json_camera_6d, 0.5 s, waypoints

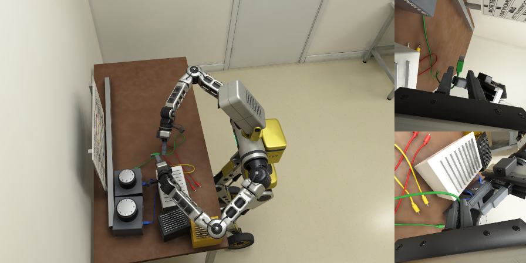R -175 111 1768, -11 99 12, -1 12 -99, 4. L -201 145 1733, -33 -52 79, -8 -81 -57, 28. Base. Camera 1704, 5 -58 -81
{"right": {"position": [-0.175, 0.111, 1.768], "rotation": [0.994, 0.112, 0.005, -0.009, 0.124, -0.992], "gripper": 0.004}, "left": {"position": [-0.201, 0.145, 1.733], "rotation": [-0.940, 0.255, -0.226, -0.082, -0.814, -0.575], "gripper": 0.028}, "base": [0.000, 0.000, 0.000]}

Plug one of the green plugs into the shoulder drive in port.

{"right": {"position": [-0.175, 0.111, 1.769], "rotation": [0.994, 0.112, 0.005, -0.009, 0.124, -0.992], "gripper": 0.000}, "left": {"position": [-0.206, 0.137, 1.744], "rotation": [-0.940, 0.257, -0.223, -0.083, -0.808, -0.584], "gripper": 0.028}, "base": [0.000, 0.000, 0.000]}
